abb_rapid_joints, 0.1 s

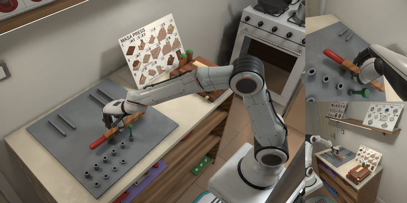R joints -32 21 104 -47 31 52, 639 305 62, 0 0 -100, 100 5 0, 24, tips 22 44 176, 33 89 178, 9 89 178, -14 61 80, -31 60 73. Torso joints 480. Base. Camera -72 761 1070, 51 -50 -71, -70 -72 1
MoveAbsJ [-31.7,21.1,103.7,-47.4,31.3,51.8], vmax, fine, tool0;
g_MoveTo 24.1;
Set_thumb [21.8,43.6,176.3];
Set_index [33.4,89.0,177.7];
Set_middle [8.8,89.0,178.0];
Set_ring [-14.5,60.9,79.6];
Set_little [-31.2,59.5,72.5];
Set_torso [480.0];
Set_base [0.0,0.0,0.0];

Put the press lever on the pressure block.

MoveAbsJ [-31.7,19.6,102.6,-45.0,33.8,47.5], vmax, fine, tool0;
g_MoveTo 9.7;
Set_thumb [23.7,69.3,167.7];
Set_index [31.5,76.6,173.9];
Set_middle [8.1,76.1,172.8];
Set_ring [-14.8,61.4,79.2];
Set_little [-30.6,59.4,72.5];
Set_base [0.0,-0.1,0.0];
